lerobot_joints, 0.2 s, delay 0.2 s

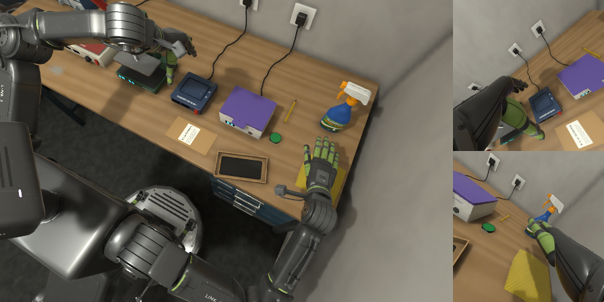R joints -11 67 36 103 79 -59 -4, 465 -503 852, 37 9 -93, 93 6 37, 30, tips 56 104 75, 27 144 96, 5 153 102, -17 145 98, -39 120 89. L joints 125 8 -87 79 -92 92 -110, 491 -42 1046, 0 0 -100, -100 0 0, 96, tips 15 12 123, 21 -106 124, 4 -106 125, -13 -107 122, -28 -104 102. Torso joints 220. Camera 143 -374 1545, 33 18 -93, 48 -88 0
{"right_j1.pos": -11.2, "right_j2.pos": 67.5, "right_j3.pos": 36.4, "right_j4.pos": 103.3, "right_j5.pos": 79.5, "right_j6.pos": -58.8, "right_j7.pos": -4.2, "right_grip.pos": 31, "right_thumb_x.pos": 55.6, "right_thumb_y.pos": 103.9, "right_thumb_z.pos": 74.6, "right_index_x.pos": 26.6, "right_index_y.pos": 143.6, "right_index_z.pos": 96.5, "right_middle_x.pos": 4.7, "right_middle_y.pos": 153.2, "right_middle_z.pos": 102.1, "right_ring_x.pos": -17.5, "right_ring_y.pos": 144.7, "right_ring_z.pos": 97.7, "right_little_x.pos": -39.3, "right_little_y.pos": 120.2, "right_little_z.pos": 88.7, "left_j1.pos": 125.4, "left_j2.pos": 8.2, "left_j3.pos": -87.2, "left_j4.pos": 78.6, "left_j5.pos": -92.0, "left_j6.pos": 92.1, "left_j7.pos": -109.6, "left_grip.pos": 100, "left_thumb_x.pos": 15.0, "left_thumb_y.pos": 12.0, "left_thumb_z.pos": 123.1, "left_index_x.pos": 21.1, "left_index_y.pos": -105.6, "left_index_z.pos": 124.2, "left_middle_x.pos": 4.0, "left_middle_y.pos": -106.2, "left_middle_z.pos": 125.3, "left_ring_x.pos": -12.6, "left_ring_y.pos": -106.9, "left_ring_z.pos": 121.5, "left_little_x.pos": -28.2, "left_little_y.pos": -104.4, "left_little_z.pos": 102.2, "t1.pos": 220.3}

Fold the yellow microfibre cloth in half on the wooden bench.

{"right_j1.pos": -19.5, "right_j2.pos": 53.9, "right_j3.pos": 42.6, "right_j4.pos": 103.7, "right_j5.pos": 70.9, "right_j6.pos": -51.5, "right_j7.pos": -11.5, "right_grip.pos": 31, "right_thumb_x.pos": 55.6, "right_thumb_y.pos": 104.1, "right_thumb_z.pos": 74.4, "right_index_x.pos": 26.8, "right_index_y.pos": 144.0, "right_index_z.pos": 96.7, "right_middle_x.pos": 4.8, "right_middle_y.pos": 153.2, "right_middle_z.pos": 102.1, "right_ring_x.pos": -17.6, "right_ring_y.pos": 144.0, "right_ring_z.pos": 97.5, "right_little_x.pos": -39.7, "right_little_y.pos": 122.2, "right_little_z.pos": 86.0, "left_j1.pos": 125.4, "left_j2.pos": 8.2, "left_j3.pos": -87.3, "left_j4.pos": 78.6, "left_j5.pos": -92.0, "left_j6.pos": 92.1, "left_j7.pos": -109.6, "left_grip.pos": 100, "left_thumb_x.pos": 15.0, "left_thumb_y.pos": 12.0, "left_thumb_z.pos": 123.1, "left_index_x.pos": 21.1, "left_index_y.pos": -105.6, "left_index_z.pos": 124.2, "left_middle_x.pos": 4.0, "left_middle_y.pos": -106.2, "left_middle_z.pos": 125.3, "left_ring_x.pos": -12.6, "left_ring_y.pos": -106.9, "left_ring_z.pos": 121.5, "left_little_x.pos": -28.2, "left_little_y.pos": -104.4, "left_little_z.pos": 102.2, "t1.pos": 220.4}
